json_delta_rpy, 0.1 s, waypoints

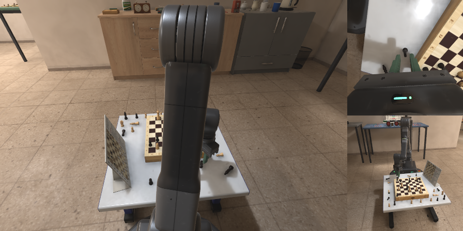R 398 -124 465, 0 0 -100, 81 59 0, 25. Base. Camera -83 0 1075, 79 1 -61, 1 -100 0

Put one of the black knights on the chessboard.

{"arm": {"position": {"x": 0.3, "y": -0.2, "z": -24.2}, "rotation": {"roll": 0.0, "pitch": 0.1, "yaw": 0.0}}, "base": {"forward": 0.2, "left": 0.2, "turn_left": 0.0}}
